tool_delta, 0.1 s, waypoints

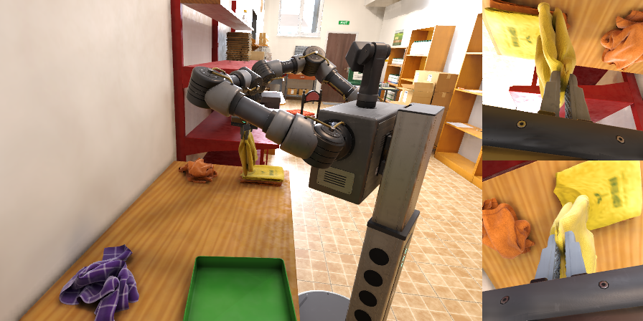R 55 351 1347, -6 99 14, 98 9 -18, 9. L 30 352 1215, 1 87 49, -98 -8 15, 8. Base. Camera 1414, 2 36 93, 100 -4 0

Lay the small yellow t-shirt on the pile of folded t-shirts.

R547464511502499491497 L460525527496500493497 B500500500
